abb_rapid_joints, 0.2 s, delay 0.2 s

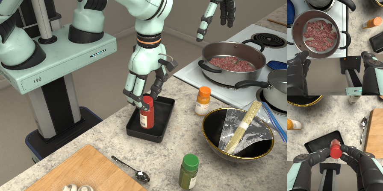R joints -33 52 -28 65 -23 85 78, 694 -65 137, 1 0 -100, 0 -100 0, 27, tips 0 -25 175, 15 23 177, -15 26 177. L joints -8 32 -14 69 -41 94 60, 658 330 217, 0 0 -100, 0 -100 0, 152, tips 0 92 177, 15 -91 178, -15 -91 178. Torso joints 530. Camera 1070 -474 597, -54 56 -63, 72 69 1
T_ROB_R: MoveAbsJ [-32.7,51.9,-27.7,64.5,-22.9,85.3,78.3], vmax, fine, tool0;
T_ROB_R: g_MoveTo 27.5;
T_ROB_R: Set_thumb [0.0,-25.2,175.2];
T_ROB_R: Set_index [15.2,23.3,176.8];
T_ROB_R: Set_middle [-15.2,26.3,177.2];
T_ROB_L: MoveAbsJ [-7.6,32.2,-13.8,69.1,-41.0,93.6,60.4], vmax, fine, tool0;
T_ROB_L: g_MoveTo 152.3;
T_ROB_L: Set_thumb [0.0,92.1,176.5];
T_ROB_L: Set_index [15.2,-90.6,178.0];
T_ROB_L: Set_middle [-15.2,-90.6,178.0];
Set_torso [530.0];

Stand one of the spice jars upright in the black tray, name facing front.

T_ROB_R: MoveAbsJ [-32.1,52.6,-27.3,67.3,-21.2,80.5,79.9], vmax, fine, tool0;
T_ROB_R: g_MoveTo 12.7;
T_ROB_R: Set_thumb [0.0,-6.3,168.2];
T_ROB_R: Set_index [15.2,10.4,172.7];
T_ROB_R: Set_middle [-15.2,9.7,171.4];
